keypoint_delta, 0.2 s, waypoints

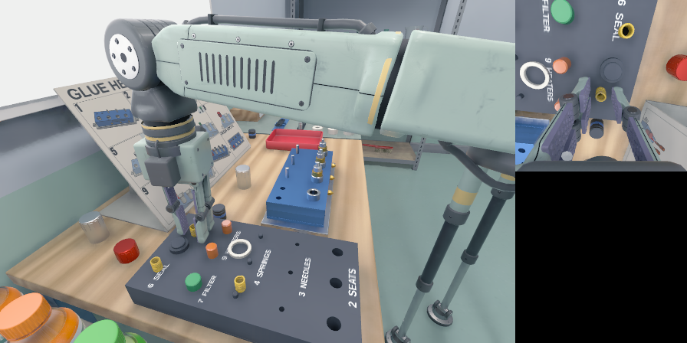R -118 255 300, 0 100 0, -98 0 19, 27. Base. Camera 277, -3 48 88, 100 6 0

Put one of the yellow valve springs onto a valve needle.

R500500500480501504521501496
